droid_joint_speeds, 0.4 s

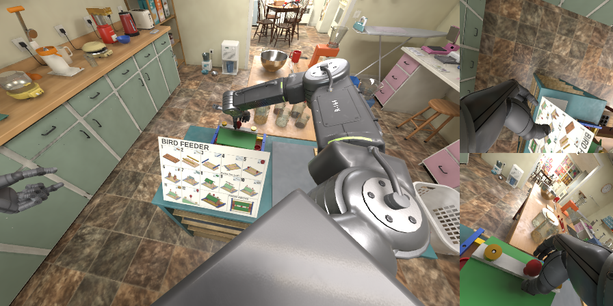R joints 97 53 -124 89 56 -72 112, 564 -409 181, 0 -1 -100, 44 -90 0, 48, tips 12 9 105, 18 69 105, 4 70 105, -11 70 102, -24 71 92. L joints 118 66 -119 108 117 -59 135, 505 202 355, 22 -89 -40, 2 -41 91, 25, tips 13 -13 105, 13 -66 106, 6 -37 62, -8 -34 56, -18 -33 50. Torso joints 882. Base. Head -35 52. Camera 117 -43 685, 50 -35 -79, -57 -82 0

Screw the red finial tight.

[0.07, 0.43, -0.06, 0.10, 0.04, 1.17, -1.77, 0.41, 0.000, 0.000, 0.000, 0.000, 0.000, 0.000, 0.000, 0.000, 0.000, 0.000, 0.000, 0.000, 0.000, 0.000, 0.000, 0.00, -0.01, 0.00, -0.01, 0.01, 0.00, -0.01, 0.68, 0.000, 0.000, 0.000, 0.000, 0.000, 0.000, 0.000, 0.000, 0.000, 0.000, 0.000, 0.000, 0.000, 0.000, 0.000, -0.001, 0.000, 0.000, 0.000, 0.00, 0.00]
